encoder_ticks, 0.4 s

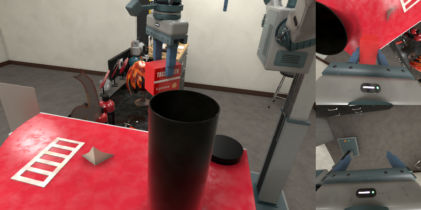R joints 28 108 110 116 -110 21, 354 -529 474, 0 0 -100, 0 -100 0, 110. L joints -21 123 65 132 -82 25, 512 712 395, 4 -6 -100, 72 -70 7, 48. Torso joints 880. Camera 396 1238 566, 21 -86 -46, -97 -25 3
2363,3273,3304,3369,797,2283,110,1805,3449,2792,3554,1112,2329,48,880

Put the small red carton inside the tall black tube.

2362,3275,3304,3371,798,2283,110,1824,3442,2619,3525,996,2191,38,880
